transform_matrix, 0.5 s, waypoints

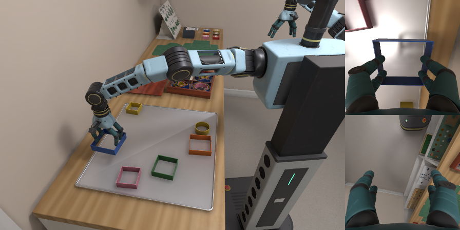R 540 -179 1161, 0 0 -100, 0 100 0, 112, tips 19 -66 131, 19 66 131, -19 66 131, -19 -66 131. L -14 783 944, 0 0 -100, 34 94 0, 71, tips 19 44 131, 19 -43 131, -19 -43 131, -19 44 131. Base. Camera -682 568 1589, 78 -6 -63, -9 -100 0
right matrix: -1.000 0.001 -0.001 0.540 0.001 1.000 -0.002 -0.179 0.001 -0.002 -1.000 1.161; gripper: 0.112; thumb: 0.019 -0.066 0.131; index: 0.019 0.066 0.131; middle: -0.019 0.066 0.131; ring: -0.019 -0.066 0.131
left matrix: -0.941 0.338 -0.005 -0.014 0.338 0.941 0.000 0.783 0.005 -0.001 -1.000 0.944; gripper: 0.071; thumb: 0.019 0.044 0.131; index: 0.019 -0.043 0.131; middle: -0.019 -0.043 0.131; ring: -0.019 0.044 0.131
base: 0.000 0.000 0.000

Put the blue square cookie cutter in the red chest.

right matrix: -1.000 0.001 0.000 0.540 0.001 1.000 -0.002 -0.179 0.000 -0.002 -1.000 1.161
left matrix: -0.941 0.338 0.001 0.077 0.338 0.941 -0.002 0.739 -0.001 -0.002 -1.000 0.949; gripper: 0.109; thumb: 0.019 0.059 0.129; index: 0.019 -0.066 0.126; middle: -0.019 -0.063 0.127; ring: -0.019 0.062 0.128
